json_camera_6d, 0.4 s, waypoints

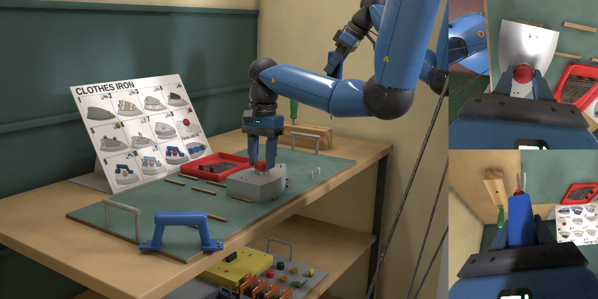R 340 -256 1513, -46 78 44, -44 23 -87, 46. L 95 31 1210, -1 97 26, -79 -16 59, 41. Base. Camera 427, 1 -97 -26
{"right": {"position": [0.340, -0.256, 1.513], "rotation": [0.771, 0.589, -0.240, -0.444, 0.228, -0.866], "gripper": 0.046}, "left": {"position": [0.095, 0.031, 1.210], "rotation": [-0.612, 0.199, -0.766, -0.791, -0.161, 0.590], "gripper": 0.041}, "base": [0.000, 0.000, 0.000]}

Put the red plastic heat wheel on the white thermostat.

{"right": {"position": [0.340, -0.257, 1.512], "rotation": [0.772, 0.589, -0.240, -0.444, 0.229, -0.866], "gripper": 0.036}, "left": {"position": [0.095, 0.034, 1.210], "rotation": [-0.612, 0.199, -0.766, -0.791, -0.161, 0.590], "gripper": 0.001}, "base": [0.000, 0.000, 0.000]}
